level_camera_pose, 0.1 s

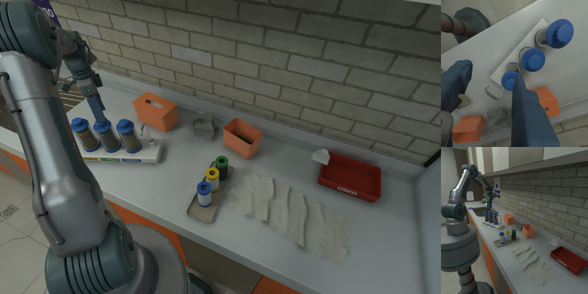R -457 593 694, 0 100 0, -40 0 91, 71. Base. Camera 901, 1 76 65, 100 -1 0
R386648423500600500460500591071 B500500500

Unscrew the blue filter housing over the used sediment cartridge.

R385648424500600500461500592074
